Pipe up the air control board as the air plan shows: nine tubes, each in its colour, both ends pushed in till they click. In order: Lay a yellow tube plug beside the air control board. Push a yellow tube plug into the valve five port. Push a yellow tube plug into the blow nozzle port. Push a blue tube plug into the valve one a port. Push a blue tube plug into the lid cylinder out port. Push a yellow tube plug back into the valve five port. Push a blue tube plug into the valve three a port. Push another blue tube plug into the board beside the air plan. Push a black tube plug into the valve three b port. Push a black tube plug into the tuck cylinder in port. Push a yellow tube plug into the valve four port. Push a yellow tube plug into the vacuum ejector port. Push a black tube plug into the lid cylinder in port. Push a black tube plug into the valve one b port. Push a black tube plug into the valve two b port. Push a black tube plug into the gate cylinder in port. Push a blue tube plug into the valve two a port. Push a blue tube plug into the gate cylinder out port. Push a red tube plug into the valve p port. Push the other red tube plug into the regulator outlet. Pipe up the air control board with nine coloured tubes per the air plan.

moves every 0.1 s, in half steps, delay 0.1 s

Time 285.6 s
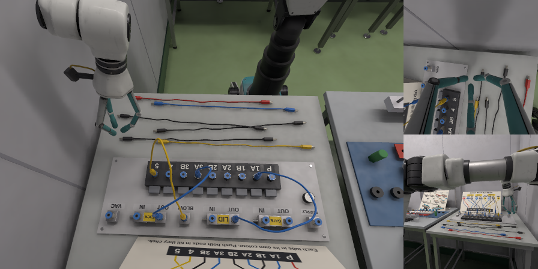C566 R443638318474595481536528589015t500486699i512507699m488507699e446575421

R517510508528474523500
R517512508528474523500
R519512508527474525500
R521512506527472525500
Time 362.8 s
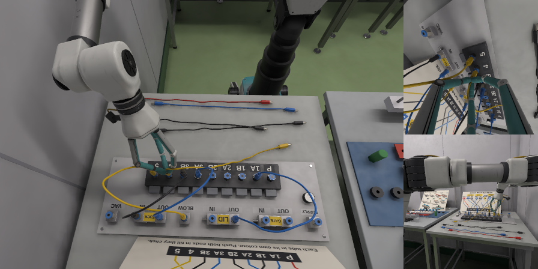C566 R477644291523590463577506563000t500495700i506504698m494505701e449576407

R504502502
R504504502
R504506502
R502508502
R502508502
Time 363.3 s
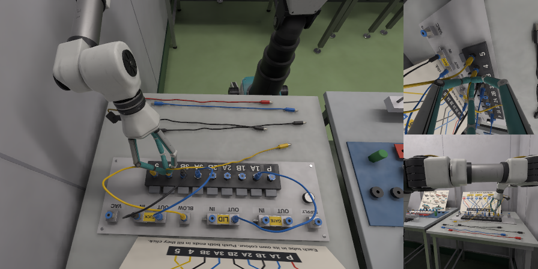C566 R477644291523590463577506563000t500495700i506504697m494505701e449576407

R502510502
R502510500
R502512500
R502514500
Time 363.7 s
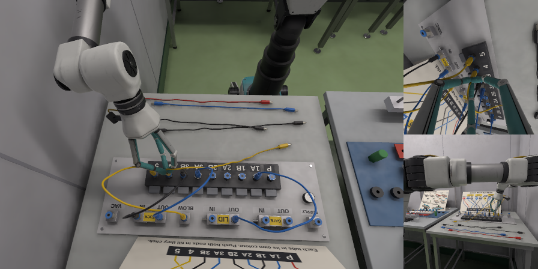C566 R477645291523590462577506563000t500495700i506504697m494505701e449576407

R502516502
R502516502
R502518502
R502518502
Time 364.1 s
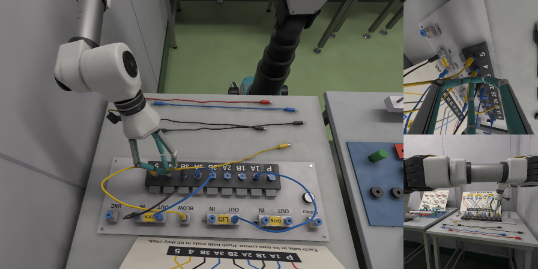C566 R477645291523590462577507563000t500495700i506504697m494505701e449576407

R502520502
R502522502
R500498500500500500500
R502498500
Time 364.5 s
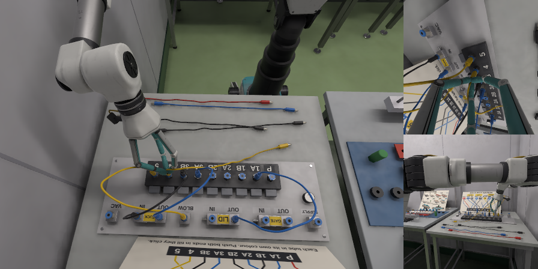C566 R477645291524589462577507563001t500495700i506504697m494506700e449576407

R502498500
hold
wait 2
R504502500502500500500
hold
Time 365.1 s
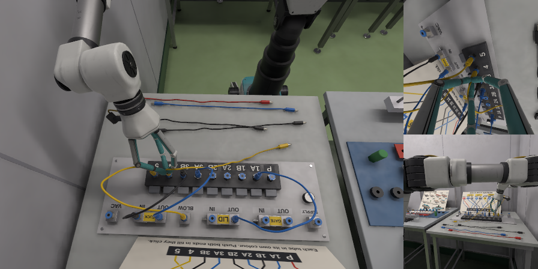C566 R477645291524589462577507563001t500495700i506504698m494506701e449576407

R504506500
R502508502
R502510502
R502510502
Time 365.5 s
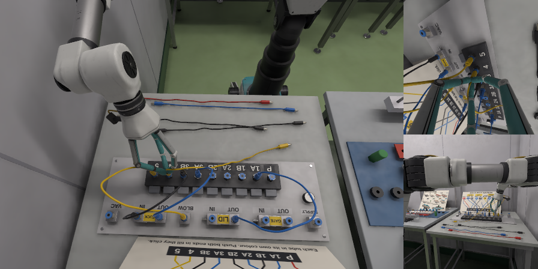C566 R477645291524590463577506563001t500495700i506504697m494505701e449576407

R502512502
R502514502
hold
R504514502
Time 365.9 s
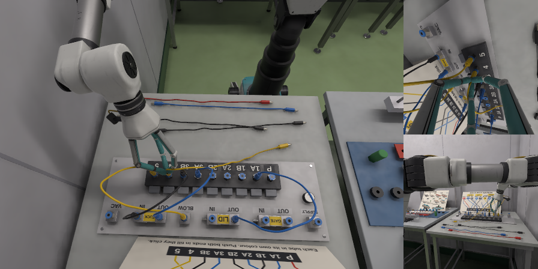C566 R477646291524590463577506564001t500495700i506504697m494506701e449576407

R504514502
R504516502
hold
R504518502
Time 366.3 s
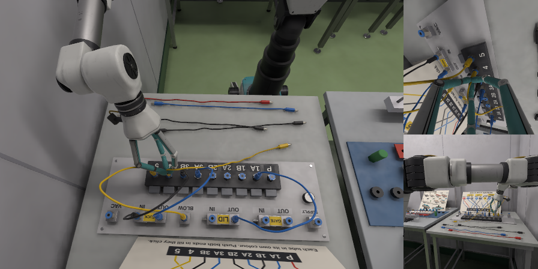C566 R477646291524589462577506563001t500495700i506504697m494505701e449576407

hold
R502518504
hold
hold
hold
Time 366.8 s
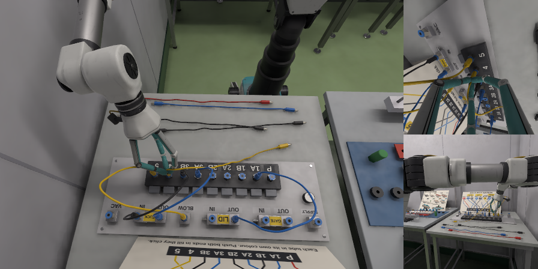C566 R477646291524589462577506563001t500495700i506504697m494505700e449576407

R504514502
R504512502
R504508502
R502506502
R502502502
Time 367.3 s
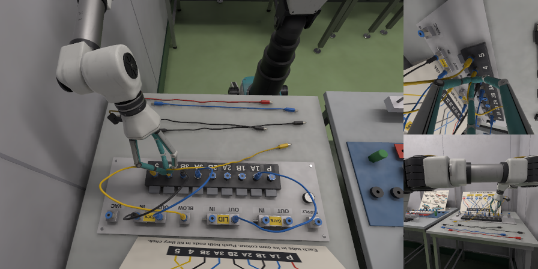C566 R477646291524590462577506563001t500495700i506504697m494506701e449576407

R502500502
R502498502
R504496502
R504494500
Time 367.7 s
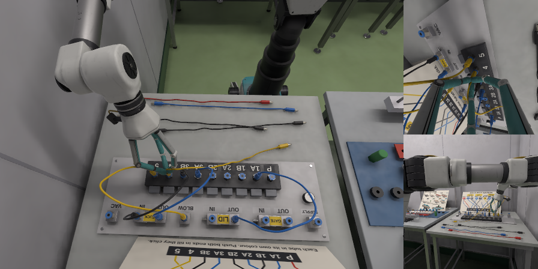C566 R477646291524590463577506564001t500495700i506504698m494506701e449576407

R504492500
R504490500
R504490502
hold
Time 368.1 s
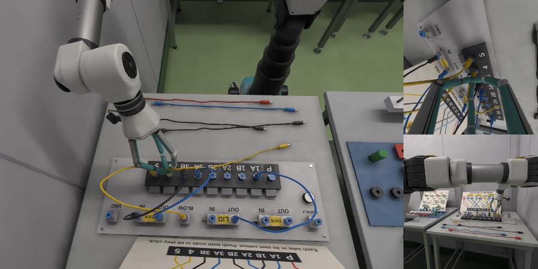C566 R477645291524590463577506563001t500495700i506504698m494506701e449576407

hold
R502492502
Ri494496498m514490494
R504496502t500511496i493495498m515489494
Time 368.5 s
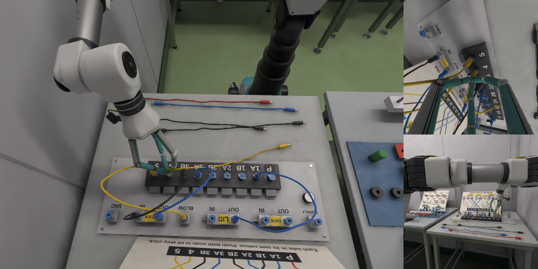C566 R477645291524590463577506564000t500495700i506504698m494506701e449576407

Rt500512496i492495497m517488493
Rt500514495i490494496m518488492
Rt500515494i489494495m519487491
Rt500516494i488493495m520487491
hold
R502496502t500515494
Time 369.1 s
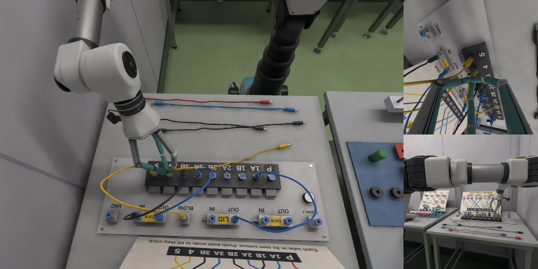C566 R477645291524590463577506563000t500495700i505503698m494505701e449576407

R502498502t500509495i493496497m514490493
R502500504t500496498i503501500m501498497
R501500506t500487499i511506501m490504498
R501498510t500486500i513508502m488506499
R501496512i511507502m488506500
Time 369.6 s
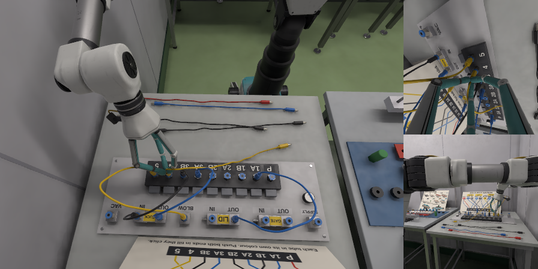C566 R477645291524590463577506564007t500490699i508504698m492505699e449576407

R500494514i504502501m495502500
R500492514i500500501m499500500
R500490516i499500500m501499500
R500490516
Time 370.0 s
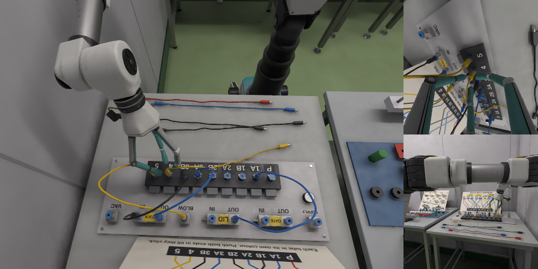C566 R477645293524590463577506563028t500480699i518510700m482510699e448576410

R500490516t500501500
R500490516
R500488514
R500488514
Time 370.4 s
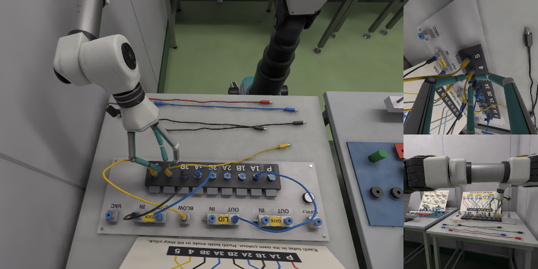C566 R477644295524590463577506563027t500480699i517510699m482510699e448576411

R500488514
R500490514
R500490514
R500490514
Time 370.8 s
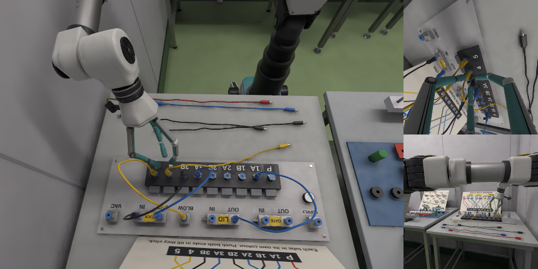C566 R476643297524590463577506563027t500481699i517510699m482510699e447576414

R500490516
R502490516
R502490516
R502490516
